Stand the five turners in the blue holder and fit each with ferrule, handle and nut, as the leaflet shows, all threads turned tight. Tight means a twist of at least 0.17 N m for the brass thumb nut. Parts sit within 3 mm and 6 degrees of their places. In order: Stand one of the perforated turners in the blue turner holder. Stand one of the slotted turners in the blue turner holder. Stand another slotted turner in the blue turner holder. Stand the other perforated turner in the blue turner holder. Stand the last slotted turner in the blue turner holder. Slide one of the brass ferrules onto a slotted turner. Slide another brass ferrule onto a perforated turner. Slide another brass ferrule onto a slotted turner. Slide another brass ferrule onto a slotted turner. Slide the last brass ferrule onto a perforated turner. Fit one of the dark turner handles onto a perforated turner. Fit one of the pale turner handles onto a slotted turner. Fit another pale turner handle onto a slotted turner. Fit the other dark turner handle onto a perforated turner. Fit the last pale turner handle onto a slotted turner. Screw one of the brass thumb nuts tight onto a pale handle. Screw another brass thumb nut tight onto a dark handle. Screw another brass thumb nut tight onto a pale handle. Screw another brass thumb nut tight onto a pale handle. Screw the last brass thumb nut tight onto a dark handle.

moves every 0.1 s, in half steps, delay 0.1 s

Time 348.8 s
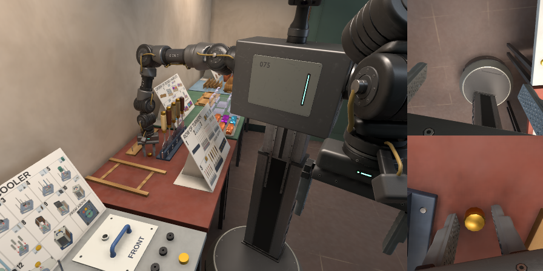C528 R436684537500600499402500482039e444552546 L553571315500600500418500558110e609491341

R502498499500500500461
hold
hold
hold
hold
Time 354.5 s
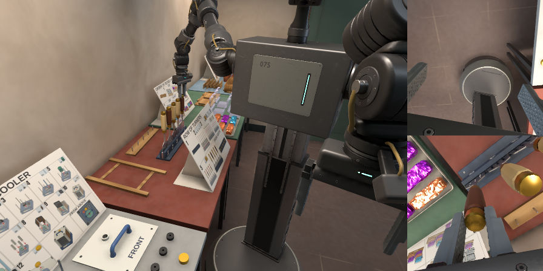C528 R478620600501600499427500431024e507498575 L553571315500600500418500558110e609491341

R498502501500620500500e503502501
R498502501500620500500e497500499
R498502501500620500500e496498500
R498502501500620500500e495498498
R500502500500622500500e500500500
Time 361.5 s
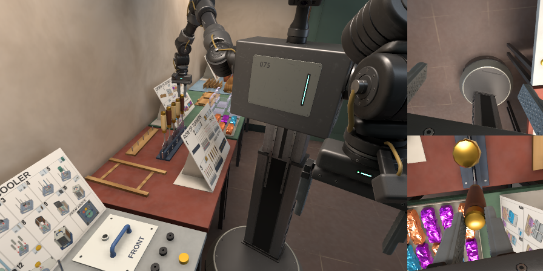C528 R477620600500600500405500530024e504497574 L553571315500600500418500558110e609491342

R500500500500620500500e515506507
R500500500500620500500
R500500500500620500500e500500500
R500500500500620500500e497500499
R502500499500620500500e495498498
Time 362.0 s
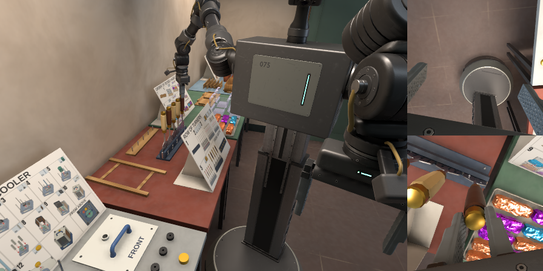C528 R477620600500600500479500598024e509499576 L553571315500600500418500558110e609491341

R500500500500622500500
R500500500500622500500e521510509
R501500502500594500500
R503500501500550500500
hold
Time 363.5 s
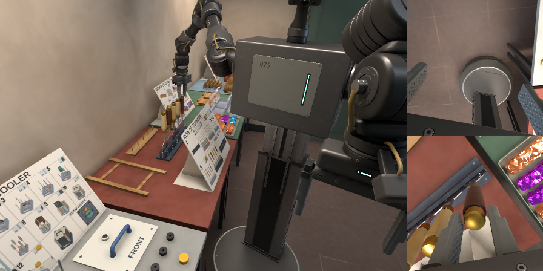C528 R478620600500600500561500579031e511501577 L553571315500600500418500558110e609491341

R500500500500380500500
R500500500500380500500e461484482
R500500500500378500500
R500498500500380500500
R500498500500378500500
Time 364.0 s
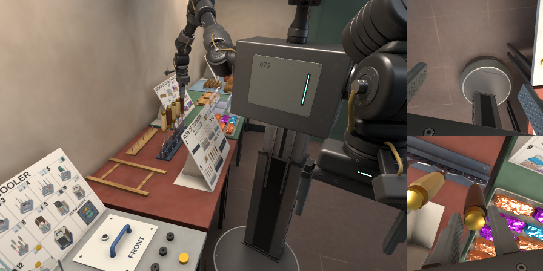C528 R478620600500600500461500592031e502497573 L553571315500600500418500558110e609491342

R502500499500378500500
R501500497500378500500
R500500500500380500500
R500500500500382500500
R500500500500380500500
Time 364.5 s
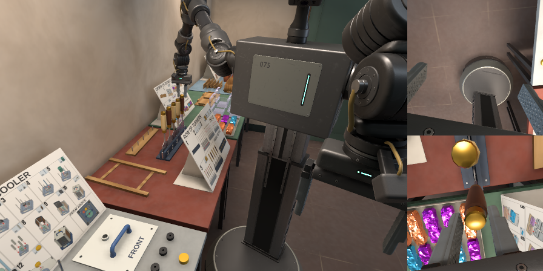C528 R478620600500600500401500511031e494495569 L553571315500600500418500558110e609491342

R500500500500380500500
R500500500500378500500
R500500500500378500500
R500500500500380500500
R500500500498380501500
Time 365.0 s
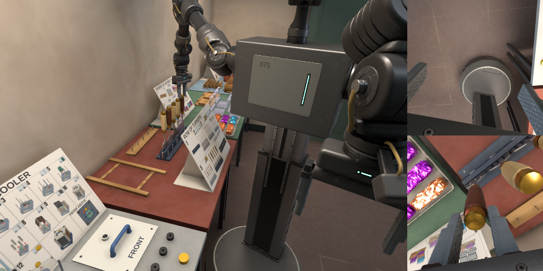C528 R478620600501600500442500419031e484496565 L553571315500600500418500558110e609491342

R500500500498380501500
R500498500500378500500
R503500501500380500500e482504492
R500500500500380500500e500500500
R500500500500380500500e503500501
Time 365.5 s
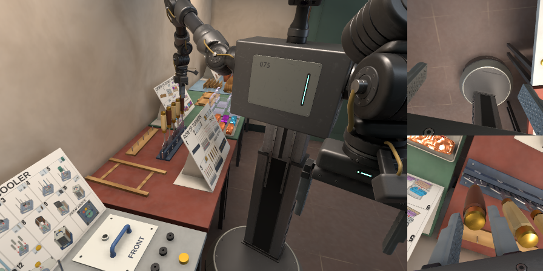C528 R478620600501600500541500409031e476498562 L553571315500600500418500558110e609491342

R502500499500378500500e499500498
R502500499500378500500e495502498
R500500500500388500469
R500500500500428500500
R500500500500470500500
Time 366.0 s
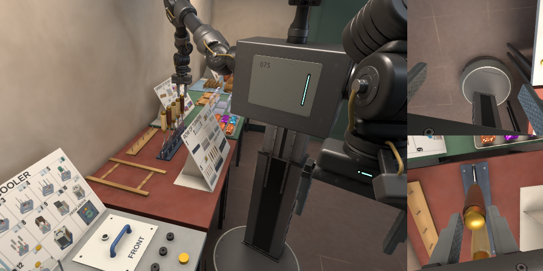C528 R478620600500600501599500487031e475498562 L553571315500600500418500558110e609491342

hold
hold
hold
R500498500500508500500
R500500500499546498500
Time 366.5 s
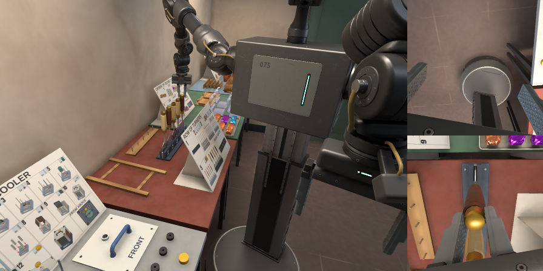C528 R478620600500600501600500492024e474499561 L553571315500600500418500558110e609491342

R500500500500590500500
R502500499500616500500
R503500501498620501500
R500500500498620501500
R500500500500620500500
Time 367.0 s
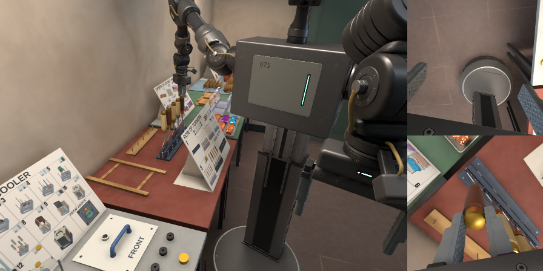C528 R478620600500600500562500421024e480497564 L553571315500600500418500558110e609491342

R499500498500620500500
R500500500500622500500
R500500500500622500500
R500500500501620502500
R500500500501622502500
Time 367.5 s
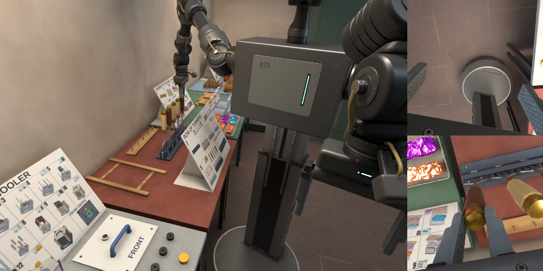C528 R478620600501600499462500408024e489496568 L553571315500600500418500558110e609491342

R500500500500622500500
R500500500500620500500
R500500500500620500500
R500500500500620500500
R500500500500622500500
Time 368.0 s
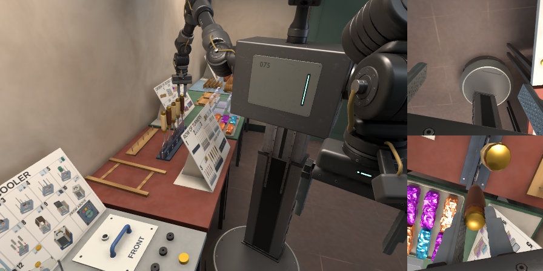C528 R477620600500600500401500488024e499496572 L553571315500600500418500558110e609491342

R502500499500620500500
R500500500500622500500
R500500500500620500500
R500500500500622500500e515506507
R500500500501622502500e504500500
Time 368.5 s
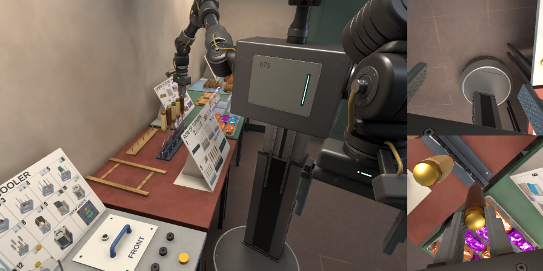C528 R478620600500600500441500581024e508499575 L553571315500600500418500558110e609491342

R500500500500620500500e500500500
R500500500500620500500e503502501
R500500500500620500500e503500501
R501500502500620500500
R501500502500614500500
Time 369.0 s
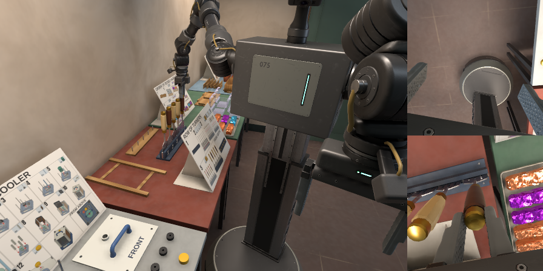C528 R477620600500600500541500591024e508499576 L553571315500600500418500558110e609491342

R503500501500574500500
R502500499502532499500
hold
R500500500
hold
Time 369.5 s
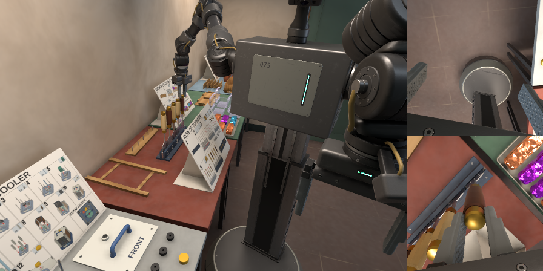C528 R478620600500600500576500565024e512501577 L553571315500600500418500558110e609491342

hold
hold
R501500504
hold
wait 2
R502500499500500500510
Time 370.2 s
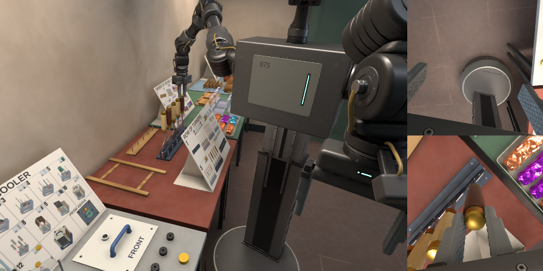C528 R478620601500600500576500565024e512502577 L553571315500600500418500558110e609491342

R503500501500500500507
hold
R500500500
R499500498500474500500
R499500498500430500500
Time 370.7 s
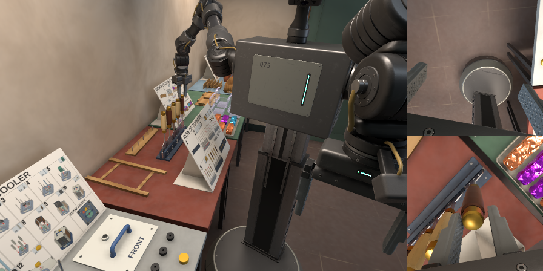C528 R478620601500600500575500566031e512502577 L553571315500600500418500558110e609491342

R500500500500394500500e469482486
R500500500500382500500
R500500500500380500500
R500500500500378500500
R500500500500380500500
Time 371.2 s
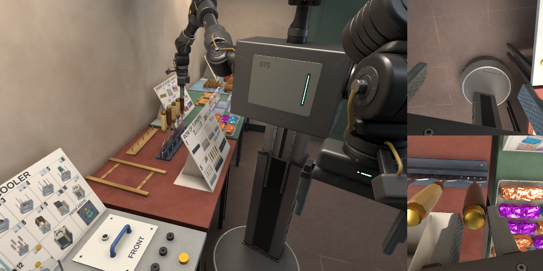C528 R478620601500600500492500600031e505498575 L553571315500600500418500558110e609491342

R500498500500380500500
R500498500500380500500
R500500500500378500500
R499500498500380500500e459496483
R500500500500380500500
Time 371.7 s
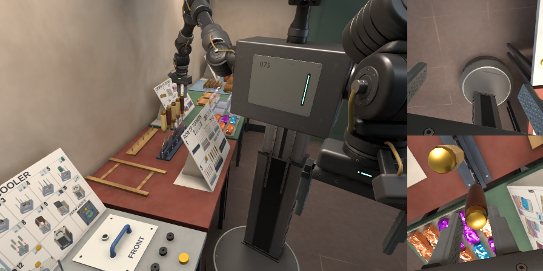C528 R478620601500600500409500541031e497496571 L553571315500600500418500558110e609491342

R500500500500380500500
R500500500500378500500
R502500499500380500500
R502500499498378501500
R501500502500380500500
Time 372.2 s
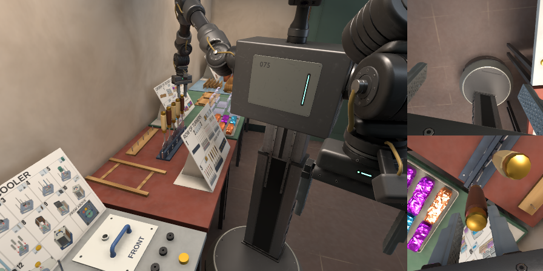C528 R478620600501600500419500441031e487496567 L553571315500600500418500558110e609491342

R498500501500380500500
R500500500500380500500
R500500500498380501500
R503498501500380500500e485506493
R500498500500380500500e500500500
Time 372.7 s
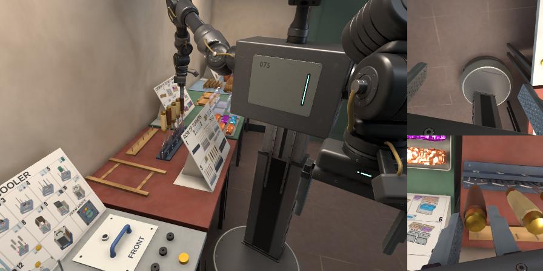C528 R478620601501600500512500401031e478498563 L553571315500600500418500558110e609491342

R500500500500380500500e500500500
R500500500500378500500e498500501
R500500500500380500500e495502498
R500500500500380500500
R502500499500404500469
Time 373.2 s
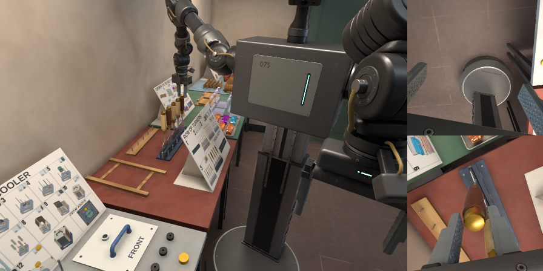C528 R478620601500600501592500461031e477498563 L553571315500600500418500558110e609491341

R500500500500450500500
R500500500
hold
R502500499500526500500
R500500500500570500500
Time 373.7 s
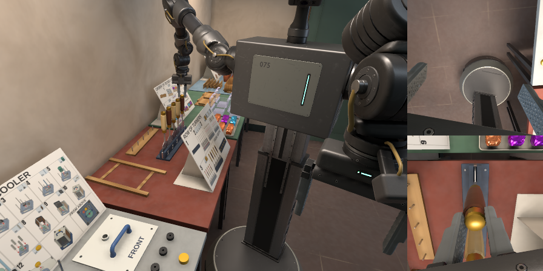C528 R478620601500600501600500492024e474499561 L553571315500600500418500558110e609491342

R500500500498606501500
R500500500498618501500
R502500499500620500500
R500500500500620500500
R500500500500620500500
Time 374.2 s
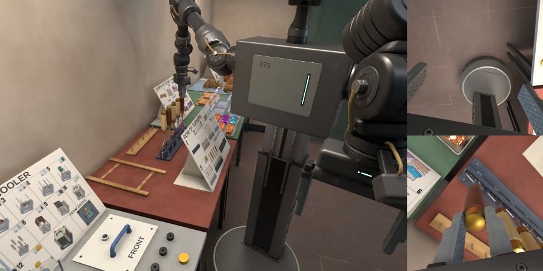C528 R478620601501600500554500416024e481497564 L553571315500600500418500558110e609491342

R500500500500622500500
R500500500500622500500
R500500500500620500500
R501500502500620500500
R500500500501620502500
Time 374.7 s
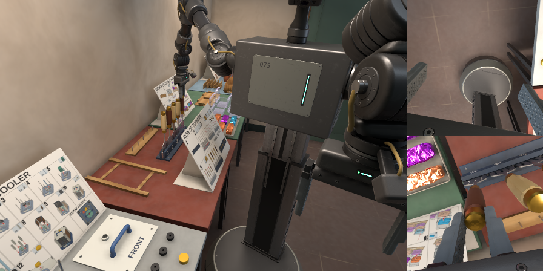C528 R478620600501600499452500412024e490496568 L553571315500600500418500558110e609491342

R501500502501622502500
R500500500500620500500
R500500500500622500500
R500502500500622500500
R500502500500620500500
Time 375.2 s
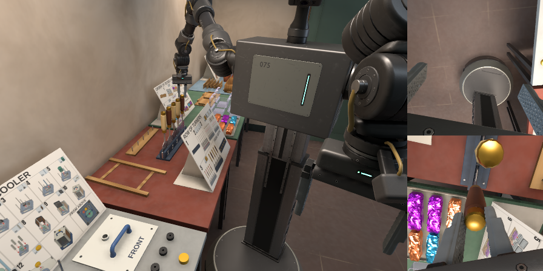C528 R478620600500600500400500499024e500497572 L553571315500600500418500558110e609491342

R501502502500620500500
R501502502500622500500
R501502502500622500500e528512513
R500502500500620500500e513506506
R498502501500622500500e500500500
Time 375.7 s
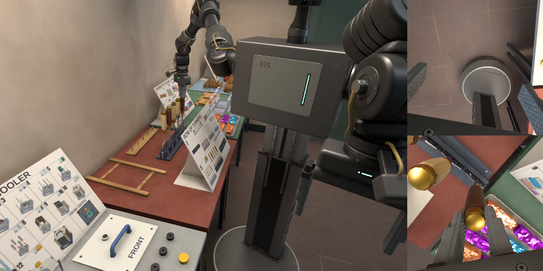C528 R478620601500600500449500586024e508500576 L553571315500600500418500558110e609491342

R498502501500620500500e500502500
R498502501500620500500e500500500
R501502502502620499500e505502502
R501502502502620499500
R501502502500598500500
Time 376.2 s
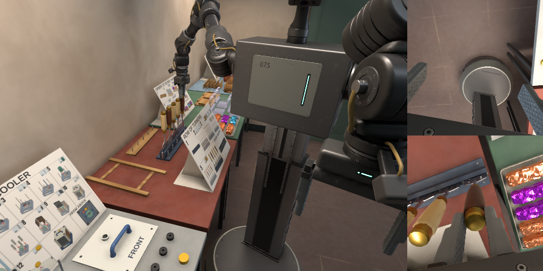C528 R478620600500600500550500587024e509500576 L553571315500600500418500558110e609491342

R501502502500552500500
hold
hold
hold
R500502500500500500510
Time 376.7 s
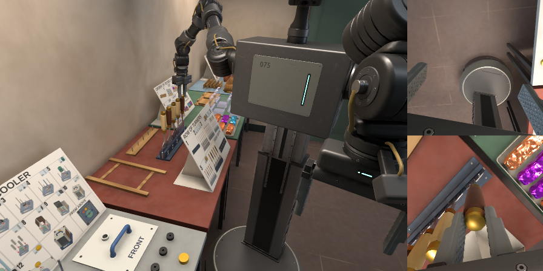C528 R478620601500600500576500565024e512502578 L553571315500600500418500558110e609491342

R500500500501500502507
hold
hold
R500500500500474500500
R500500500500428500500
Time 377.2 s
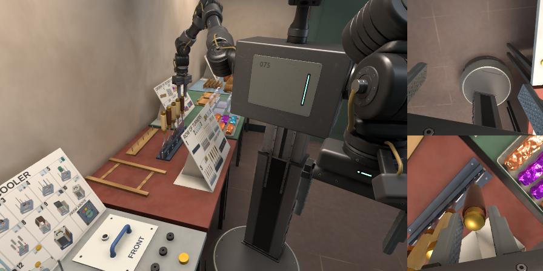C528 R478620601499600500575500566031e512502578 L553571315500600500418500558110e609491342

R500500500502392499500e465482486
R500500500502380499500
R500500500500380500500
R500500500500378500500
R500500500500376500500
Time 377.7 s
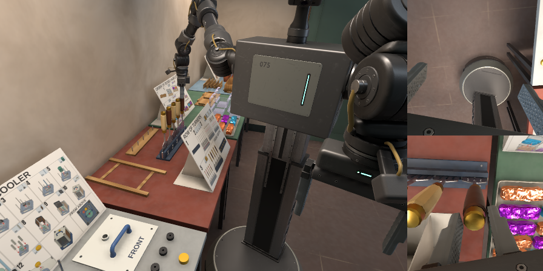C528 R478621601499600500491500600031e505498575 L553571315500600500418500558110e609491341

R502500499500378500500
R500500500500378500500
R500498500500378500500
R500500500500378500500e456494480
R500500500500380500500
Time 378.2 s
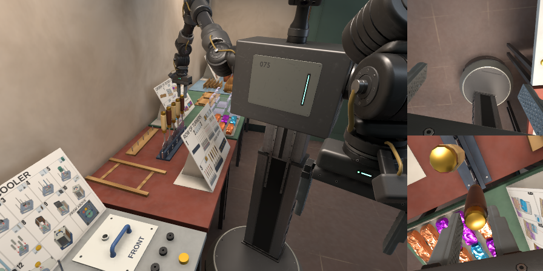C528 R478620601500600499408500539031e497496571 L553571315500600500418500558110e609491341

R502500499500378500500
R500498500500378500500
R500500500500378500500
R500500500500378500500
R500500500500378500500
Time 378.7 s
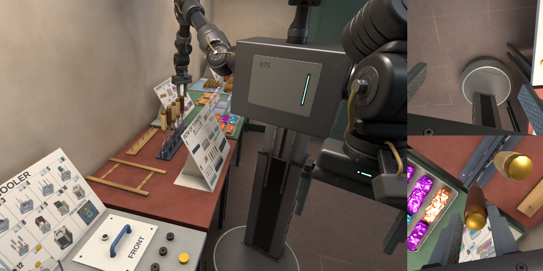C528 R478621601501600499421500438031e486496567 L553571315500600500418500558110e609491342

R503500501500378500500
R500500500500378500500
R500500500500378500500e485504493
R500500500498376501500
R502500499498380501500e500500500
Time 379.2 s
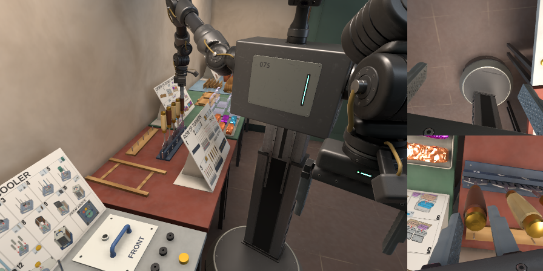C528 R477621600501600500517500401031e478498563 L553571315500600500418500558110e609491342

R503500501500404500469
R500500500501450502500
R500500500500484500500
hold
R500500500500526500500
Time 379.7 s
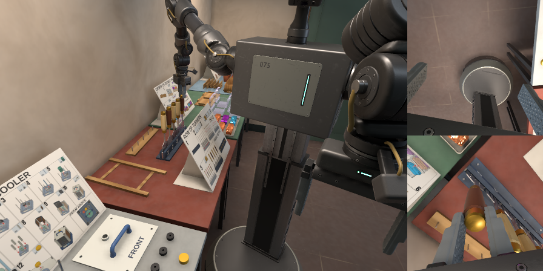C528 R478621601501600500566500425024e477499563 L553571315500600500418500558110e609491342

R500500500500570500500
R500500500500604500500
R500500500501616502500
R500500500501620502500
R500500500501620502500
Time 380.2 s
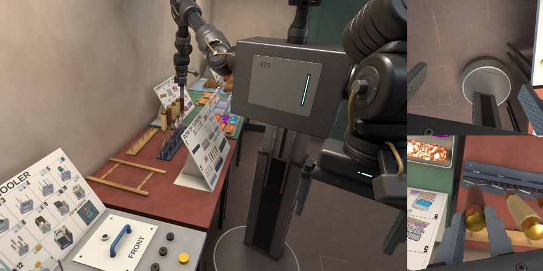C528 R478621600500600500500500400024e482497565 L553571315500600500418500558110e609491342

R500500500500618500500
R501500502500620500500
R501500502500620500500
R500500500500618500500
R500500500500620500500
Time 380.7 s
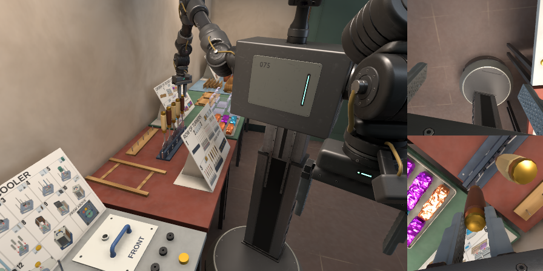C528 R478621601500600499413500450024e492496569 L553571315500600500418500558110e609491342

R500500500500620500500
R501500502500620500500
R500500500500620500500
R501500502500620500500
R500500500500618500500
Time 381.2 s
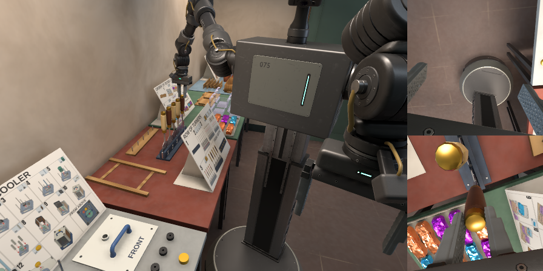C528 R478621601500600500413500550024e501497573 L553571315500600500418500558110e609491342

R500500500500618500500
R500500500500620500500
R500500500500620500500e515506507
R500500500500622500500e508504504
R500500500500620500500e497498499
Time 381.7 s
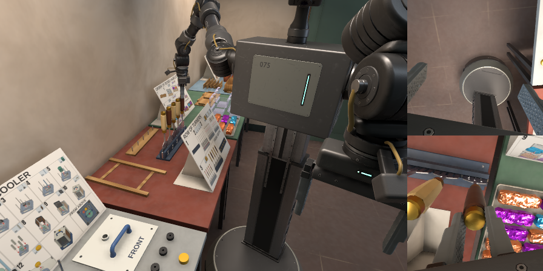C528 R478621601500600500499500600024e509500576 L553571315500600500418500558110e609491342

R500500500500620500500
R502500499500596500500
R501500502500554500500
hold
hold
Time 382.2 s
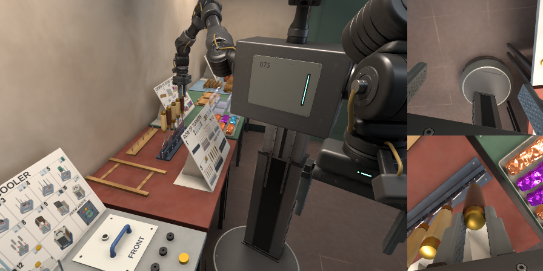C528 R478621601500600500567500574024e511501577 L553571315500600500418500558110e609491342

hold
hold
hold
R502500499502538499500
R502500499502572499500e510506505
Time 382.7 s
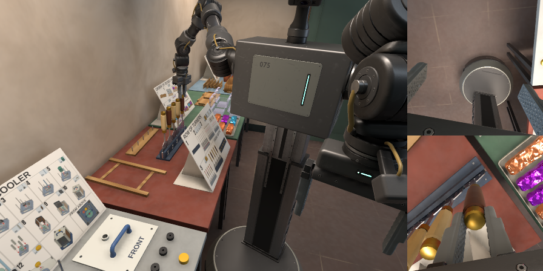C528 R478621601500600500568500573024e511501577 L553571315500600500418500558110e609491342

R500500500500560500500
hold
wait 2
R500500500500502500515
hold
hold
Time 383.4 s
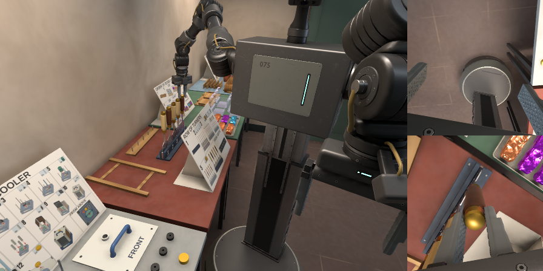C528 R478621601500600500588500547024e513503578 L553571315500600500418500558110e609491342

hold
hold
hold
hold
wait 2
R500482500e491478488
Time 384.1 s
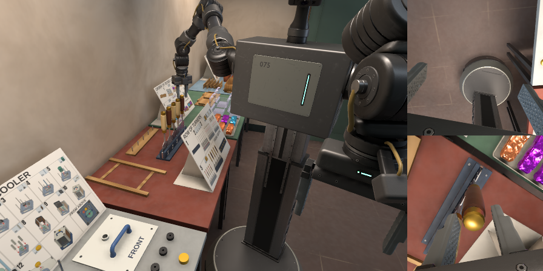C528 R478621601500600500588500547039e513503578 L553571315500600500418500558110e609491341

R500462500e482456475
R500442500e472436459
R502436499e467432453
R502440499e470440454
R502454499e475456462
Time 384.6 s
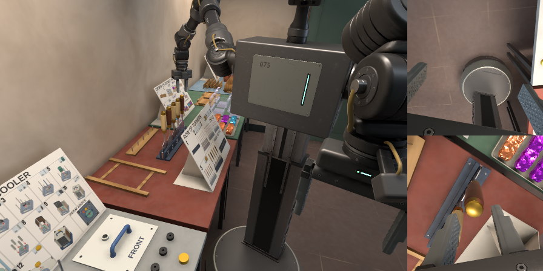C528 R478611601500600500588500547039e508492571 L553571315500600500418500558110e609491341

R500474500e485476478
hold
hold
hold
hold
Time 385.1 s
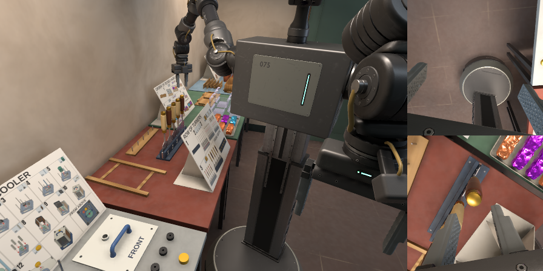C528 R478605601500600500588500547039e504486566 L553571315500600500418500558110e609491341

hold
hold
hold
hold
hold
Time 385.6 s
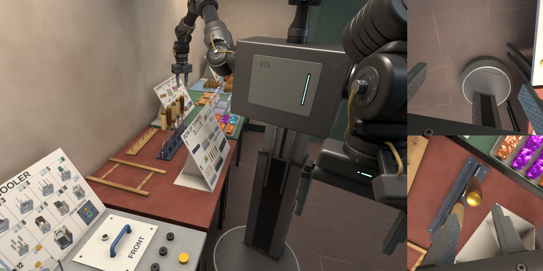C528 R478605601500600500588500547039e504486566 L553571315500600500418500558110e609491341

hold
hold
hold
hold
